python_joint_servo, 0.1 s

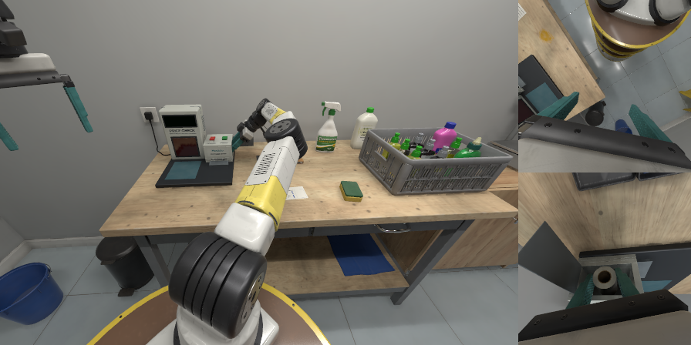R joints 75 67 66 44 -23 72 -93, 626 -653 73, 56 37 -74, -70 69 -19, 47. L joints -36 19 -2 73 -7 93 34, 508 -72 357, 0 0 -100, 0 100 0, 110. Camera -77 -69 521, 55 -62 -56, -75 -66 0
right.servo_j([1.302, 1.168, 1.146, 0.763, -0.405, 1.265, -1.623])
right.gripper.move(0.047)
left.servo_j([-0.629, 0.333, -0.043, 1.277, -0.119, 1.620, 0.586])
left.gripper.move(0.110)

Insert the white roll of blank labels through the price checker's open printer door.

right.gripper.move(0.062)
